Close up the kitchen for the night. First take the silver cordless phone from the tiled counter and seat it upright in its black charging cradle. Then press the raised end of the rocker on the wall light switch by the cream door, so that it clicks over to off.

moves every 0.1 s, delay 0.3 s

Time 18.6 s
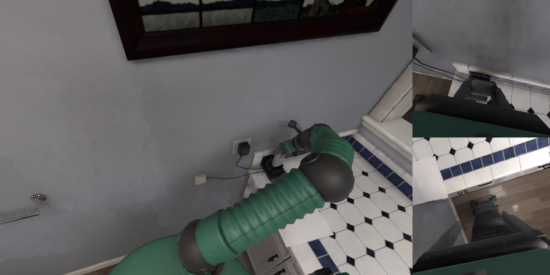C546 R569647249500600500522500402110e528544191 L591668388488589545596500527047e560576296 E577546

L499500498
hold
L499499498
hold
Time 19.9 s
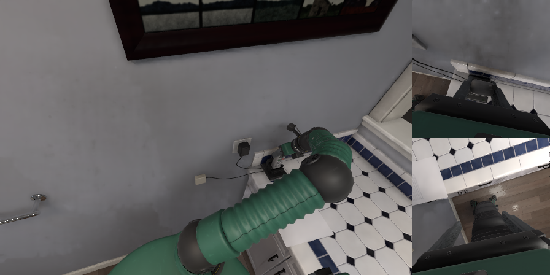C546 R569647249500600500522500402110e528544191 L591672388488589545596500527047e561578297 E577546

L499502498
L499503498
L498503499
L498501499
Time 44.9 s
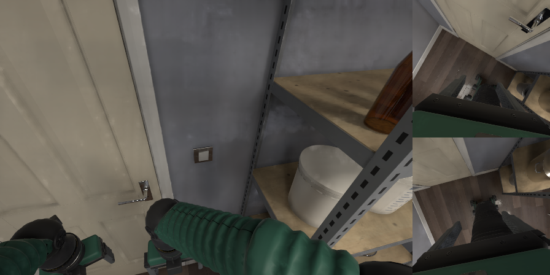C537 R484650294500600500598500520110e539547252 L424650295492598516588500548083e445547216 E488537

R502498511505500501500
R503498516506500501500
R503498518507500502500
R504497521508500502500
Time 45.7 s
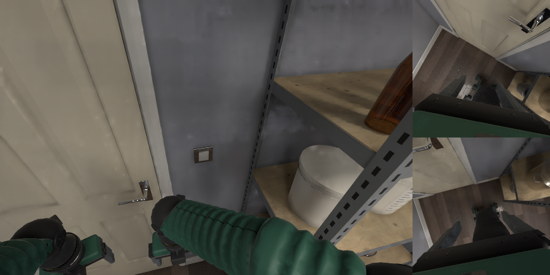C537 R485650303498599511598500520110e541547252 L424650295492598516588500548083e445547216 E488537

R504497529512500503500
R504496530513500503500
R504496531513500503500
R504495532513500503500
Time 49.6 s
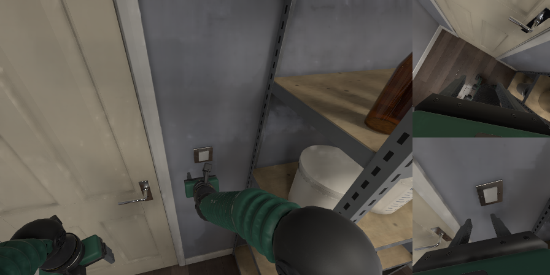C537 R494641374482550585598500520044e533552268 L424650295492598516588500548083e445547216 E488537

R507492511e508501507
R508491512e508501507
R508491512e507501506
R509493511
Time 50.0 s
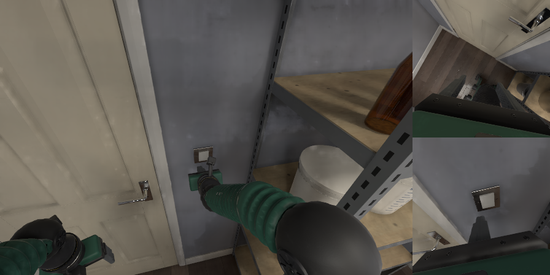C537 R497639380482550585598500521000e536552270 L424650295492598516588500548083e445547216 E488537

R508493510
R506494508
R505495507
R505496505e506501505
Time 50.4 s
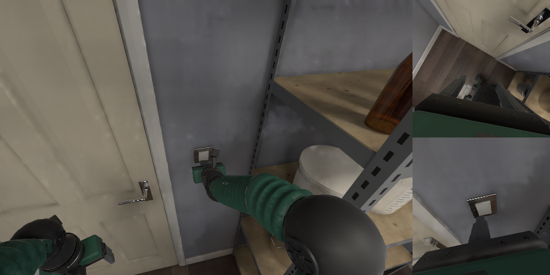C537 R500636385482550585598500521000e538553272 L424650295492598516588500548083e445547216 E488537

R503497502
hold
hold
hold
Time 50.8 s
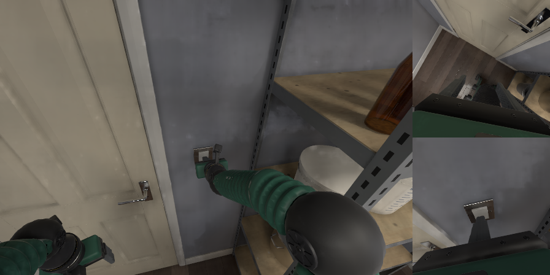C537 R502635388482550585598500521000e539553273 L424650295492598516588500548083e445547216 E488537

hold
R500498500
R500498501
R499499502
R498499503e502502506
R498499504
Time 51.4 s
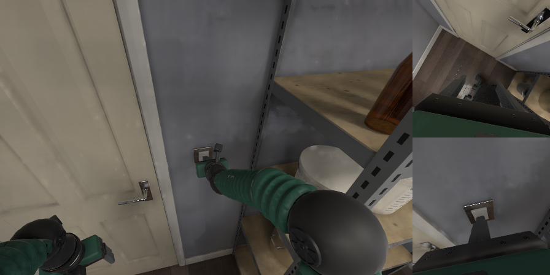C537 R502634389482550585598500521000e540553274 L424650295492598516588500548083e445547216 E488537

R500498504
R499499503
R499499503
R498498504
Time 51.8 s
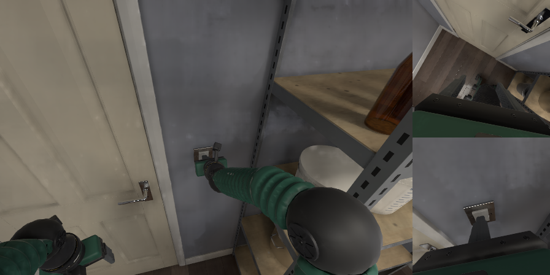C537 R501635391482550585598500521000e540554276 L424650295492598516588500548083e445547216 E488537

R499497504
R499498504
R500499504
R500499503
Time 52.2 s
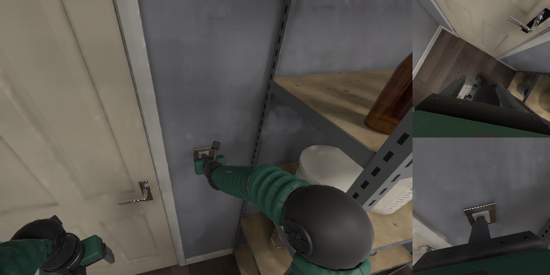C537 R500635393482550585598500521000e539555277 L424650295491598516588500548083e445547216 E488537

R501498503
hold
hold
hold
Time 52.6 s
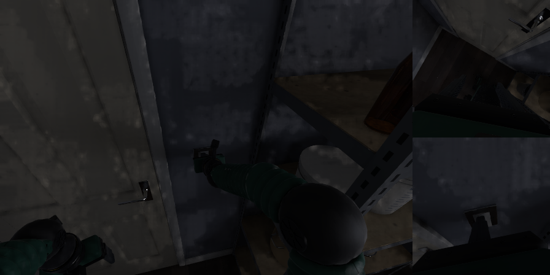C537 R500635394482550585598500521000e539555279 L424650295491598516588500548083e445547216 E488537

R503498496
R505498489
R504499482
R504498481
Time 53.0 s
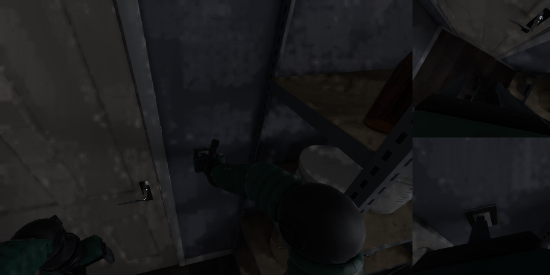C537 R500635395482550584598500521000e539555279 L424650295492598516588500548083e445547217 E488537

R503498487
hold
hold
hold
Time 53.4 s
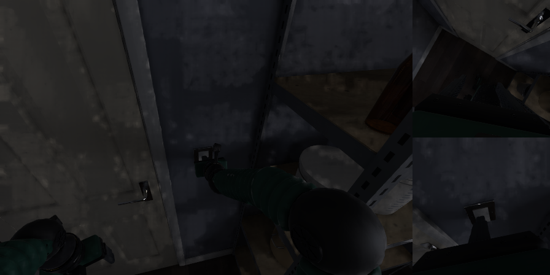C537 R501635388482550585598500521000e541553274 L424650295492598515588500548083e445547216 E488537

hold
R500498492501500500540
R499498486501500500540
R499499481500500500540
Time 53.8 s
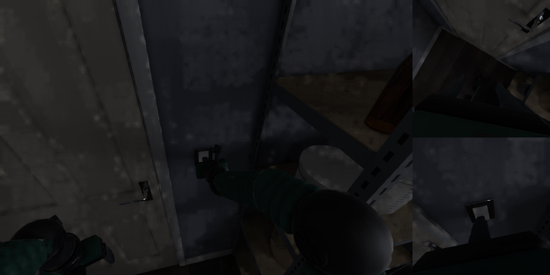C537 R501635387482550585598500521000e541553273 L424650295492598516588500548083e445547216 E488537

R499499477500500500540
R500500474500500500540
R502500472500500500540
R501500470500500500540
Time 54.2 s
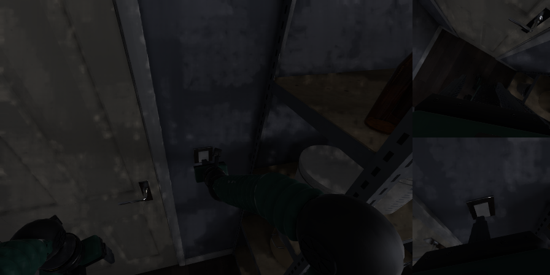C537 R501635383482549585598499521000e541552271 L424650295492598516588500548083e445547216 E488537

R500499471500500500540
R500499474499500500540
R500500477499500500540
R499501480500501500529
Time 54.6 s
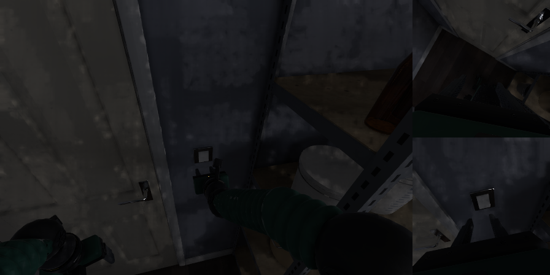C537 R501635371482549585598499521051e543549263 L424650295492598515588500548083e445547216 E488537

R499501485
R500500491500500500500
hold
hold
